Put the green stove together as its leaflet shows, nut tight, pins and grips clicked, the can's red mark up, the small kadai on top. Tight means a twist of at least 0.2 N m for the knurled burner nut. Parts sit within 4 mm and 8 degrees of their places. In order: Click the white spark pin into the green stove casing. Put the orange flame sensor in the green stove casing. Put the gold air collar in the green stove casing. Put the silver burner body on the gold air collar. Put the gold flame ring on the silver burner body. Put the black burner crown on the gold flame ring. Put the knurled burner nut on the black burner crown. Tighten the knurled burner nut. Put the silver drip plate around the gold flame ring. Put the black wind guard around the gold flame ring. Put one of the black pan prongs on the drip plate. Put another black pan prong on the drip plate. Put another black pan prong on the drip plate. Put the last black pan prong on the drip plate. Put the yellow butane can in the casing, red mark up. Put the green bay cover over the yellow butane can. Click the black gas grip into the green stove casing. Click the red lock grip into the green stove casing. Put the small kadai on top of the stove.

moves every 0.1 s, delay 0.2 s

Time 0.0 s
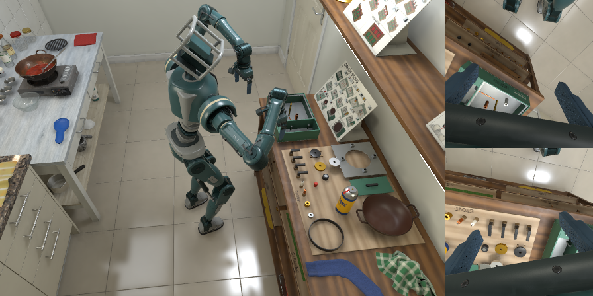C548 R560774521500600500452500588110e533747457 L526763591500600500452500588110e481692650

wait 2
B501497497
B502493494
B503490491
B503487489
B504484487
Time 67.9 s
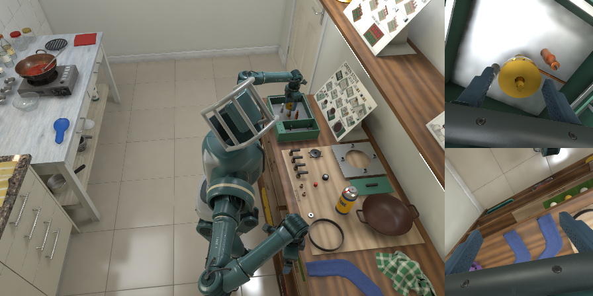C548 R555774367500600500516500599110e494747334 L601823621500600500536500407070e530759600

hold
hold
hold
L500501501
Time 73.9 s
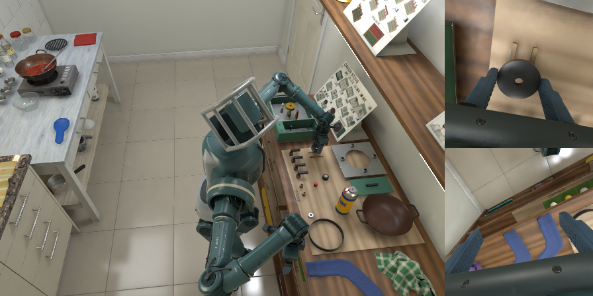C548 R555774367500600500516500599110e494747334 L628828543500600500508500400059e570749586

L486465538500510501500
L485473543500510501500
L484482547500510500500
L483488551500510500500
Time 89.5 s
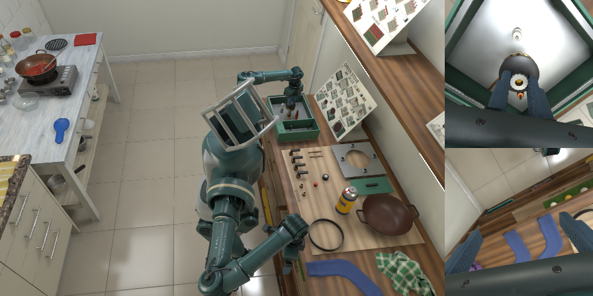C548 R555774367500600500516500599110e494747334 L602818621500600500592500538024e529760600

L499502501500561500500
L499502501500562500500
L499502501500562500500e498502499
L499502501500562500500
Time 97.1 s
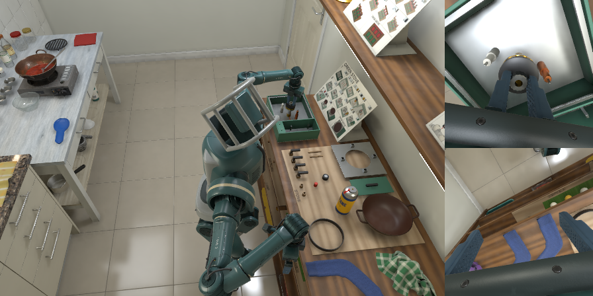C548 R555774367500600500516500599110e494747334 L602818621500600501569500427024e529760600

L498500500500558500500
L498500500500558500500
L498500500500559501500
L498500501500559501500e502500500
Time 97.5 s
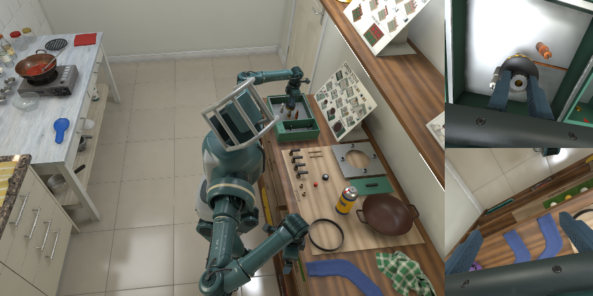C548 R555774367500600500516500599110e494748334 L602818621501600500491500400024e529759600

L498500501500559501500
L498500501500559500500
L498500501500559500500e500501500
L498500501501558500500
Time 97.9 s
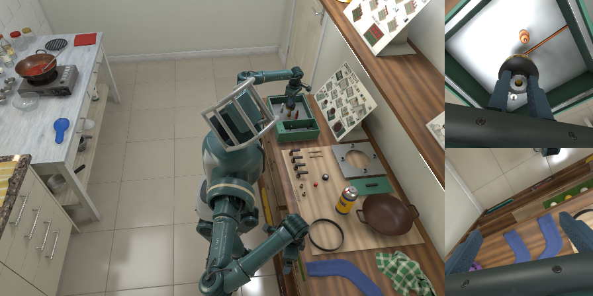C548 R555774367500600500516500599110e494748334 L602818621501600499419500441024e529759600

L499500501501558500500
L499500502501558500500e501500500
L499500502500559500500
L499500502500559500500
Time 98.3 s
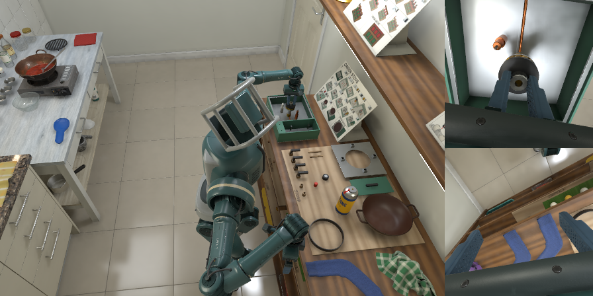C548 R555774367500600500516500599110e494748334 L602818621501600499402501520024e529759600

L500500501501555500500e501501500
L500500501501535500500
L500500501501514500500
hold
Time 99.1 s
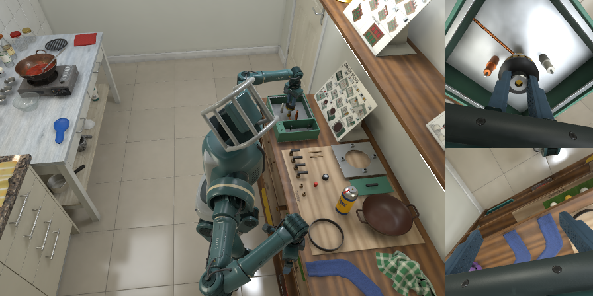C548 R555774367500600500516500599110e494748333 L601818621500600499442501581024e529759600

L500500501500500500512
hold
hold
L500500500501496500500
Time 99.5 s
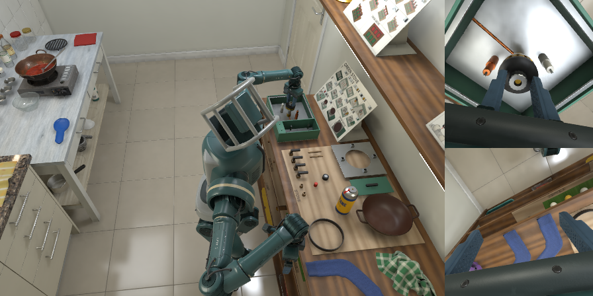C548 R555774367500600500516500599110e494748334 L601818621500600499442501581036e529759600

L500500500500476500500
L500500500500455500500
L500500500500444500500e501501500
Re498498500 L500500500500441500500
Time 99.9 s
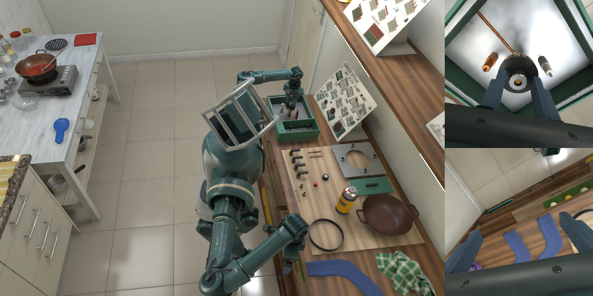C548 R555774367500600500516500599110e494748333 L601818621500600499419500559036e529759600

L500500500500441500500
L500500500500441500500e498502499
L500500500500441500500
L500500500500441500500
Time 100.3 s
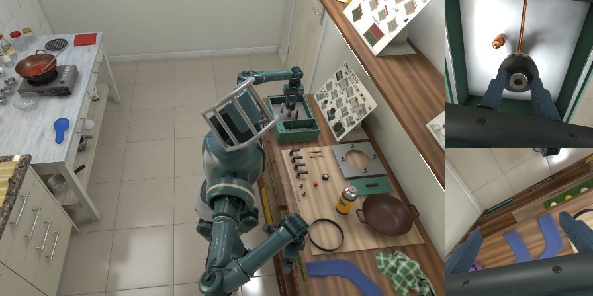C548 R555774367500600500516500599110e494747334 L601818621500600500402500479036e529759600

L500500500500441500500
L501500500500441500500e499502499
L501500500500441500500
L500500500500441500500
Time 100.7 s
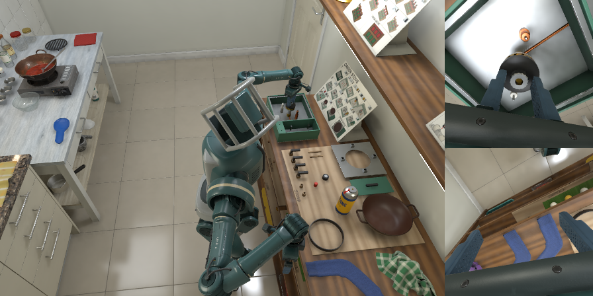C548 R555774367500600500516500599110e494747334 L602818621500600500451500413036e529759600

L499500500500442500500
L500499500500441500500
L500500500500441500500e500502500
L500500500500441500500
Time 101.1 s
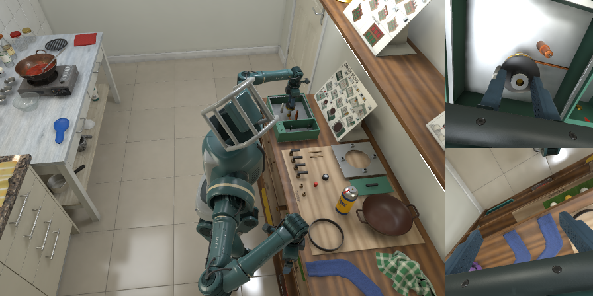C548 R555774367500600500516500599110e494747334 L601818621500600500533500405036e529759600

L500500500500441500500
L500500500500441500500e501500500
L500500500500441500500
L500500500500441500500
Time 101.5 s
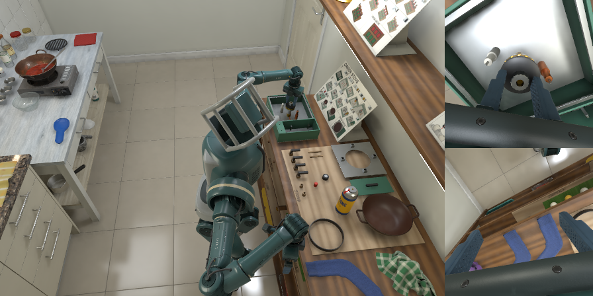C548 R555774367501600500516500599110e494748334 L602818621500600500592500462036e529760600

L500501500500441500500e501501500
L501500500500441500500
L500500500500441500500
L500500500500442500500e501501500
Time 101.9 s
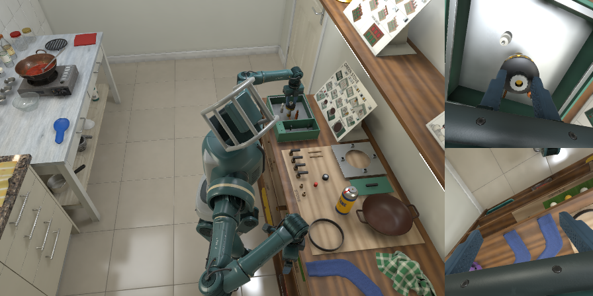C548 R555774367500600500516500599110e494747334 L602818621500600500590500544036e529760600

L500500500500441500500
L500500500500445500500
L500500500500464500500
hold
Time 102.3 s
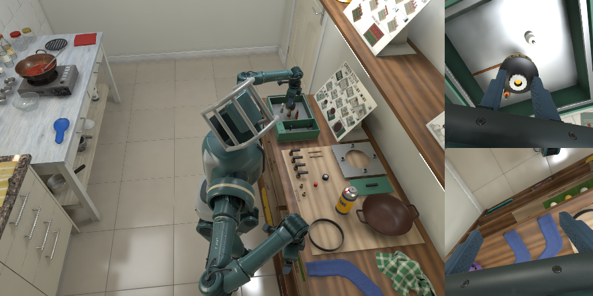C548 R555774367500600500516500599110e494747334 L601818621500600500528500596036e529760600

hold
hold
L500500500499500500464
hold
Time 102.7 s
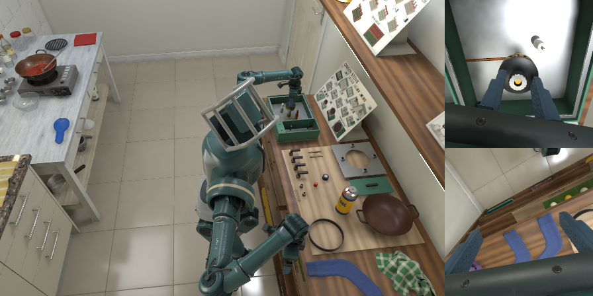C548 R555774367500600500516500599110e494748334 L601818621500600500517500599036e529759600

L500500500500500500500
hold
hold
hold
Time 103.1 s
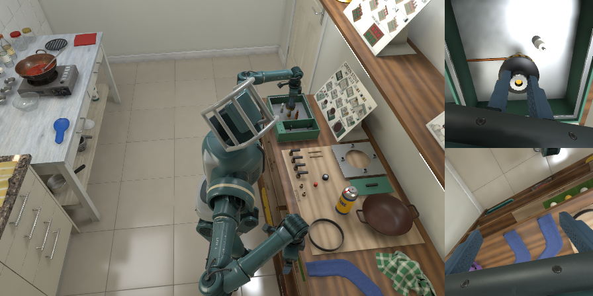C548 R555774367500600500516500599110e494748334 L601818621500600499516501599024e529759600

L500500501501513500500e498504499
L500500500501535500500
L500500500500552500500
L500500500500558500500
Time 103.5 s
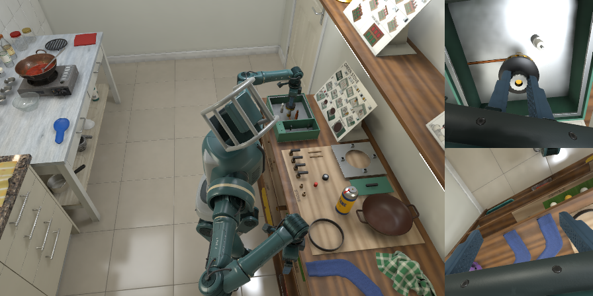C548 R555774367500600500516500599110e494747334 L601818621500600500538500593024e529760600

L500500500501558500500e500501500
L500500500500559500500
L500500500500559500500
L500500500500559499500
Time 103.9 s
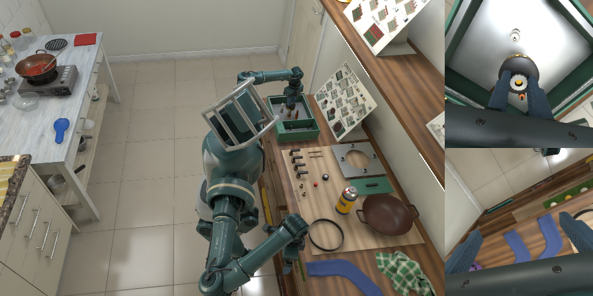C548 R555774367500600500516500599110e494747334 L602818621499600500594501534024e530760600

L499500500500559500500e500501500
L499500500500558500500
L499500500500559500500
L499500500500559500500e498502499
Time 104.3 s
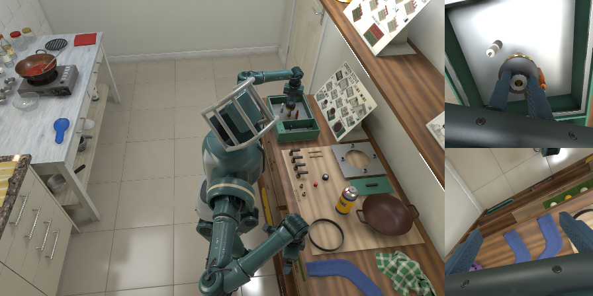C548 R555774367500600500516500599110e494748334 L602818621500600500588500452024e529760600

L499500500500559500500
L499500500500559500500
L499500500500560500500
L498500500500559500500e499502500
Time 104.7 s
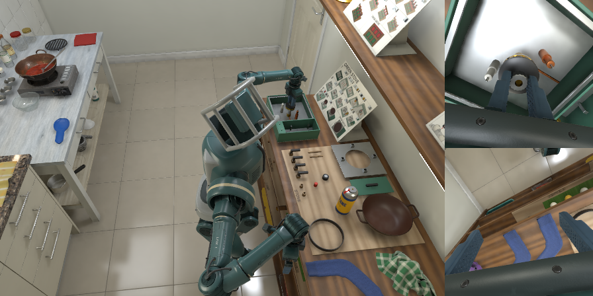C548 R555774367500600500516500599110e494747334 L602818621500600500522500403024e529759600

L498500501500559500500
L498500501500559500500
L499500501500558500500
L499500501501558500500e500501500
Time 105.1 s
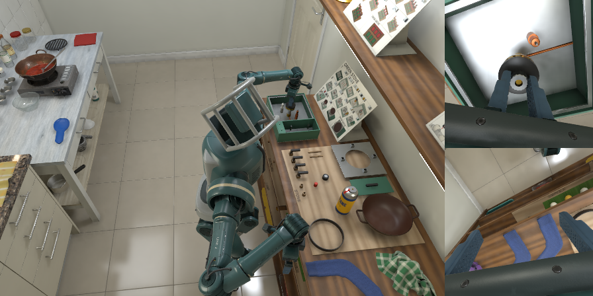C548 R555774367500600500516500599110e494747334 L602818621501600500441500419024e529759600

L499500501501559500500
L499500501501559500500
L499500501501559500500
L499500501501559500500e501502500
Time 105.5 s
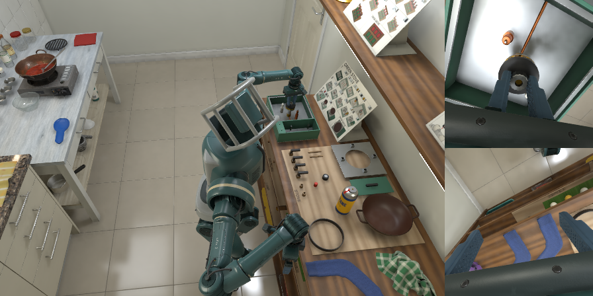C548 R555774367500600500516500599110e494747334 L602818621501600499401501489024e529759600

L499500501500559500500
L499500501500560500500
L500500501500546500500
L500500501500524500500
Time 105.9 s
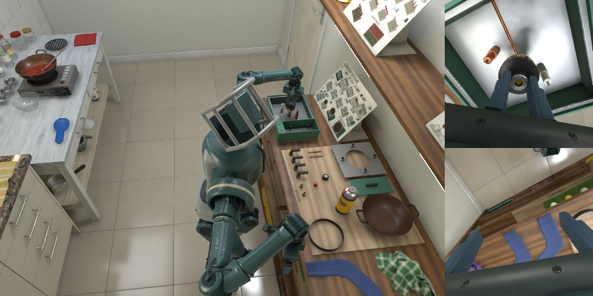C548 R555774367500600500516500599110e494747334 L601819621500600499426501567024e529759600

hold
hold
hold
L500500501500500500515
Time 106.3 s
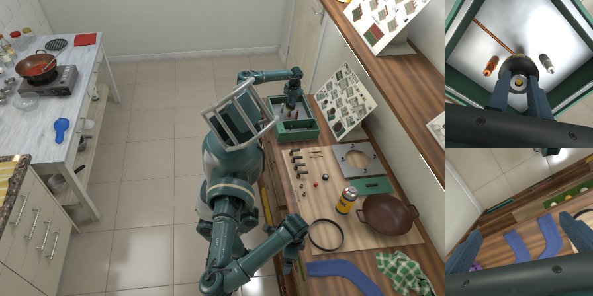C548 R555774367500600500516500599110e494748334 L601819621500600499442501582024e529759600

L500500501501500500512
hold
hold
L500500500499487500500
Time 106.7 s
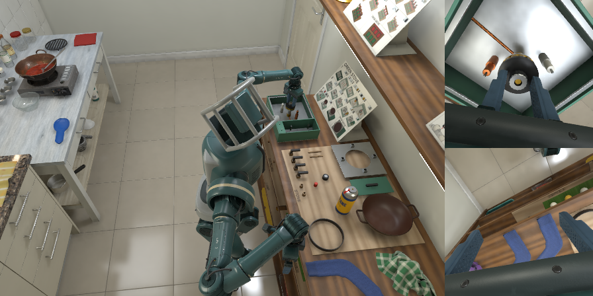C548 R555774367500600500516500599110e494748334 L601819621500600500442500582036e529759600

L500500500499464500500e499503499
L500500500500448500500
L500500500500442500500
L500500500500441500500
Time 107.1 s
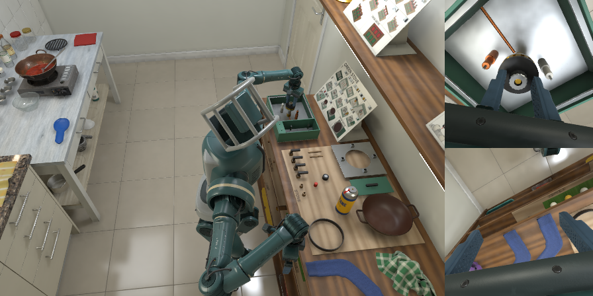C548 R555774367500600500516500599110e494747334 L601819621500600500414500550036e529759600

L500500499500441500500e500501500
L500500499500441500500
L500500500500441500500
L500500501500441500500e499502499
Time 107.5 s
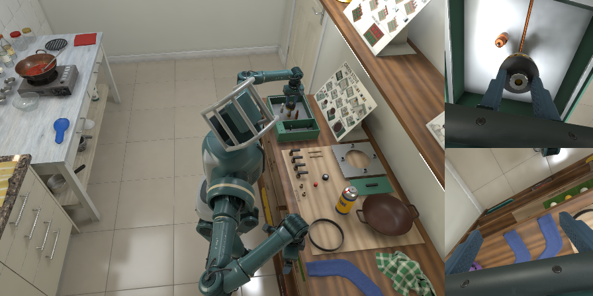C548 R555774367500600500516500599110e494748333 L601819621500600500405500469036e529759600

L500500500500441500500
L499500500500440500500
L499500500500441500500
L500500500500442500500e498502499
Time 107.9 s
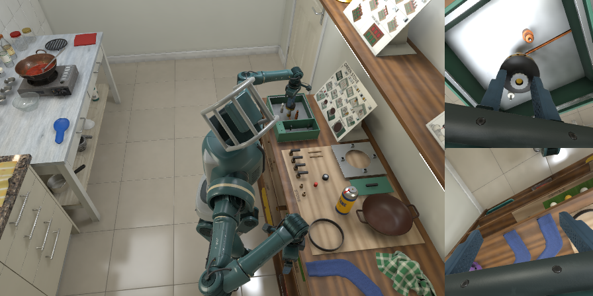C548 R555774367500600500516500599110e494747334 L601819621500600500461500408036e529759600

L500500500500441500500
L501500500500441500500
L500500500500441500500
L501500499500442500500e498503499
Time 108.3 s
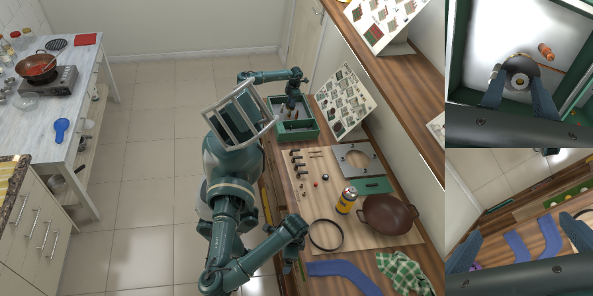C548 R555774367500600500516500599110e494747334 L601819621500600500543500410036e529759600

L500500500500442500500
L501500500500441500500
L500500500500441500500
L500500500500441500500e501502500
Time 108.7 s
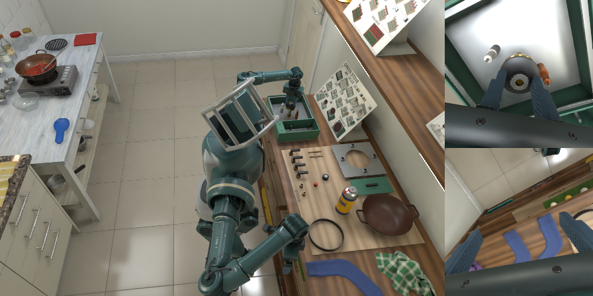C548 R555774367500600500516500599110e494747334 L601819621500600500596500472036e529760600

L500500500500441500500
L500500500500441500500
L500501500500441500500
L500500500500441500500e501501500
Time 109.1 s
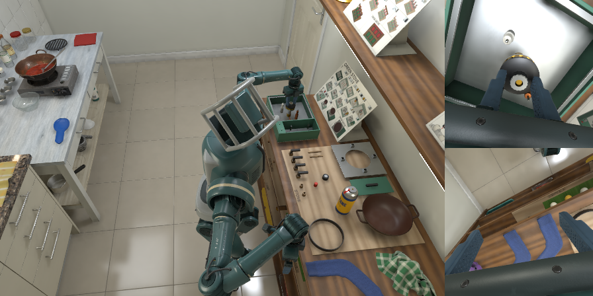C548 R555774367500600500516500599110e494747334 L601819621500600500585500553036e529760600

L500500501500441500500
L500500501500454500500
L500500500500476500500
hold
